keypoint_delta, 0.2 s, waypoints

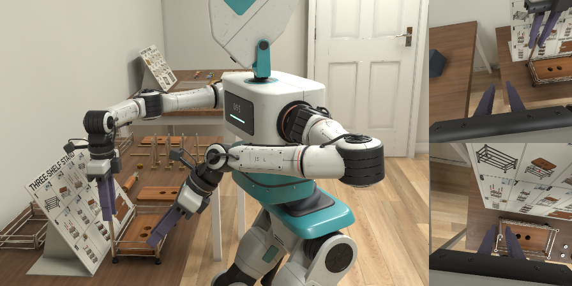R -311 576 1187, 0 100 0, 11 0 99, 28. L -163 556 1012, -64 77 7, 10 0 99, 32. Base. Camera 729, -1 31 95, 100 4 0

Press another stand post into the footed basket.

R501460499501500500501500500 L500500500 B500500500
